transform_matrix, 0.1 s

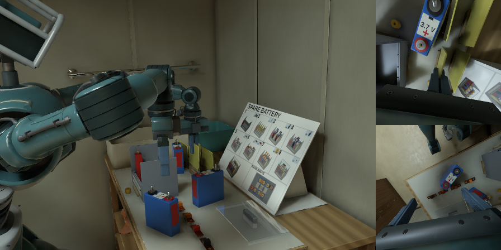R 366 -209 1002, -1 0 -100, 22 98 0, 110. L 588 175 891, 0 0 -100, 100 -2 0, 2. Base. Camera 158 -999 1289, 32 92 -23, 94 -34 -5
right matrix: -0.975 0.221 -0.010 0.366 0.221 0.975 0.004 -0.209 0.011 0.001 -1.000 1.002; gripper: 0.110
left matrix: 0.018 1.000 -0.003 0.588 1.000 -0.018 0.000 0.175 0.000 -0.003 -1.000 0.891; gripper: 0.002
base: 0.000 0.000 0.000

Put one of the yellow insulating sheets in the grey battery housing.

right matrix: -0.975 0.221 -0.010 0.366 0.221 0.975 0.004 -0.209 0.010 0.001 -1.000 1.002
left matrix: 0.114 0.993 0.001 0.577 0.993 -0.114 -0.007 0.168 -0.007 0.001 -1.000 0.939; gripper: 0.000
base: 0.000 0.000 0.001
